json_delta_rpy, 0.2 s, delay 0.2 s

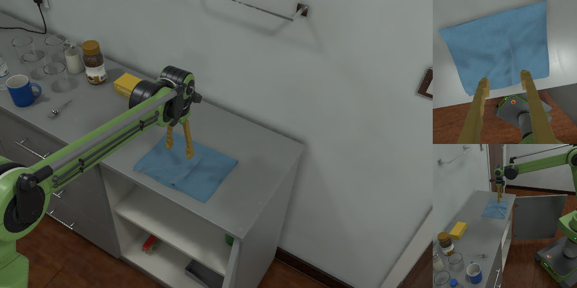R 621 -492 917, -1 0 -100, -70 -71 1, 60. Camera -288 -367 1893, 67 -18 -72, -22 -97 3

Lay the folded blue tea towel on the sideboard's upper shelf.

{"arm": {"position": {"x": 0.5, "y": -0.8, "z": 0.3}}}
